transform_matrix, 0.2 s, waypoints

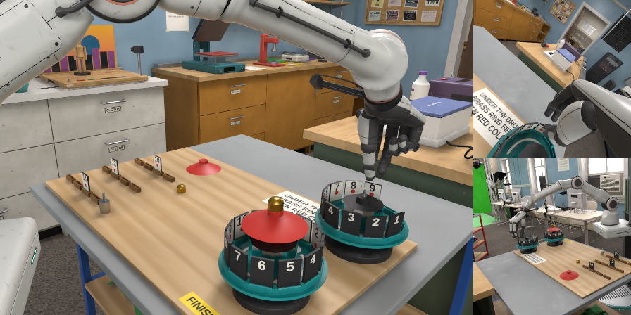R 866 135 163, 6 6 -100, 82 57 9, 16, tips 21 48 177, 34 86 179, 9 85 178, -14 57 94, -30 56 84. Base. Camera 335 -515 465, 29 89 -34, 95 -31 2
matrix: -0.571 0.818 0.064 0.866 0.821 0.568 0.064 0.135 0.016 0.089 -0.996 0.163; gripper: 0.016; thumb: 0.021 0.048 0.177; index: 0.034 0.086 0.179; middle: 0.009 0.085 0.178; ring: -0.014 0.057 0.094; little: -0.030 0.056 0.084
base: 0.000 0.000 0.000

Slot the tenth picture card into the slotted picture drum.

matrix: -0.560 0.826 0.058 0.835 0.828 0.557 0.060 0.169 0.017 0.082 -0.997 0.173; ring: -0.014 0.057 0.093; little: -0.030 0.056 0.083
